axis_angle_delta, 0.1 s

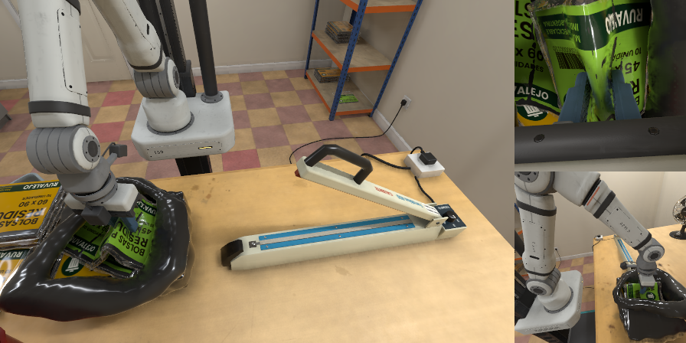R 506 -47 138, 0 -1 -100, 20 98 -1, 22. Camera 813 194 605, -66 11 -74, 15 99 0

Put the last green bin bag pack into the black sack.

position: 0.0 0.0 -0.9; gripper: 2.2
